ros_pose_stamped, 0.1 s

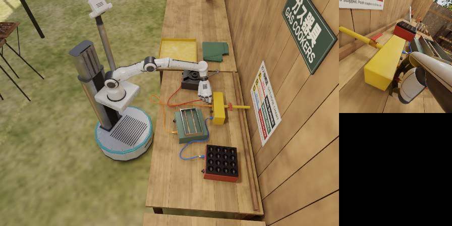R 823 291 849, 22 10 -97, 40 -92 0, 2, tips 25 50 154, 26 81 156, 9 64 89, -14 61 80, -32 60 72. Base. Camera 1097 -874 2212, -30 52 -80, 88 47 -2
pose: {position: {x: 0.8226, y: 0.2906, z: 0.8489}, orientation: {x: -0.972, y: -0.200, z: -0.120, w: 0.025}}
gripper: {position: 0.0015}
thumb: {thumb_x: 0.0253, thumb_y: 0.0499, thumb_z: 0.1539}
index: {index_x: 0.0258, index_y: 0.0814, index_z: 0.1556}
middle: {middle_x: 0.0091, middle_y: 0.0641, middle_z: 0.0890}
ring: {ring_x: -0.0143, ring_y: 0.0613, ring_z: 0.0797}
little: {little_x: -0.0315, little_y: 0.0597, little_z: 0.0721}
base: {forward: 0.0000, left: 0.0000, turn_left: 0.000}

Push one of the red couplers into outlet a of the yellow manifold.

pose: {position: {x: 0.8240, y: 0.2912, z: 0.8479}, orientation: {x: -0.973, y: -0.198, z: -0.120, w: 0.025}}
gripper: {position: 0.0000}
thumb: {thumb_x: 0.0248, thumb_y: 0.0584, thumb_z: 0.1499}
index: {index_x: 0.0273, index_y: 0.0734, index_z: 0.1515}
middle: {middle_x: 0.0091, middle_y: 0.0641, middle_z: 0.0889}
ring: {ring_x: -0.0147, ring_y: 0.0609, ring_z: 0.0799}
little: {little_x: -0.0310, little_y: 0.0597, little_z: 0.0719}
base: {forward: -0.0003, left: -0.0002, turn_left: 0.000}
